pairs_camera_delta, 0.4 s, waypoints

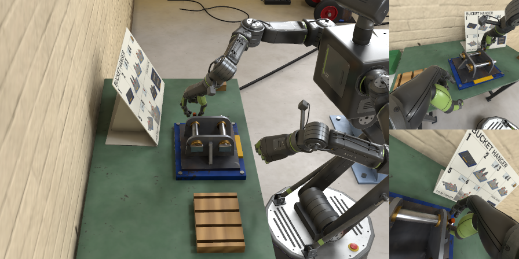R -1 -58 1885, 1 78 62, -96 -17 23, 25, tips 15 27 124, 24 67 125, 7 67 125, -10 41 64, -22 39 56. L 236 65 1649, 0 29 96, 100 -6 1, 29, tips 15 -16 124, 15 -77 125, 7 -43 74, -10 -40 66, -21 -39 60. Base. Camera 2072, 3 -79 -61

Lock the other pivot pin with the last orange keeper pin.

R: position x=+0 y=-3 z=-3 thumb thumb_x=+0 thumb_y=-1 thumb_z=+0 index index_x=+0 index_y=+0 index_z=+0 middle middle_x=+0 middle_y=+1 middle_z=+0 ring ring_x=+0 ring_y=+0 ring_z=+2 little little_x=+0 little_y=+0 little_z=+3 | L: position x=+0 y=+0 z=+0 grip=-1 thumb thumb_x=+0 thumb_y=+0 thumb_z=+0 index index_x=+0 index_y=+0 index_z=+0 middle middle_x=+0 middle_y=+0 middle_z=+0 ring ring_x=+0 ring_y=+0 ring_z=+0 little little_x=+0 little_y=+0 little_z=+0 | base forward=+0 left=+0 turn_left=+0.0
